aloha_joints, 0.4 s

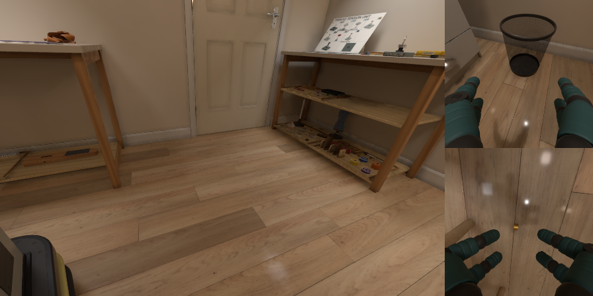R joints 28 26 -42 95 -143 99 143, 451 -156 121, 0 0 -100, 22 97 0, 49, tips 18 -33 117, 19 32 117, -19 33 117, -19 -32 117. L joints 71 69 -86 132 -159 66 -10, 530 222 333, 82 0 -57, 0 -100 0, 112, tips 19 66 131, 19 -66 131, -19 -66 131, -19 66 131. Torso joints 46. Base. Camera -350 469 775, -60 -64 -48, -74 67 3
[1.244, 1.196, -1.508, 2.307, -2.777, 1.149, -0.181, 1.00, 0.019, 0.066, 0.131, 0.019, -0.066, 0.131, -0.019, -0.066, 0.131, -0.019, 0.066, 0.131, 0.487, 0.455, -0.740, 1.653, -2.488, 1.721, 2.500, 0.44, 0.018, -0.033, 0.117, 0.019, 0.032, 0.117, -0.019, 0.033, 0.117, -0.019, -0.032, 0.117, 0.046, 0.000, 0.000, 0.000]

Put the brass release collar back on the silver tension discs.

[1.243, 1.196, -1.508, 2.307, -2.777, 1.149, -0.181, 1.00, 0.019, 0.066, 0.131, 0.019, -0.066, 0.131, -0.019, -0.066, 0.131, -0.019, 0.066, 0.131, 0.516, 0.392, -0.748, 1.428, -2.525, 1.586, 2.485, 0.43, 0.018, -0.032, 0.116, 0.019, 0.032, 0.116, -0.019, 0.032, 0.116, -0.019, -0.032, 0.116, 0.046, 0.000, 0.000, 0.000]
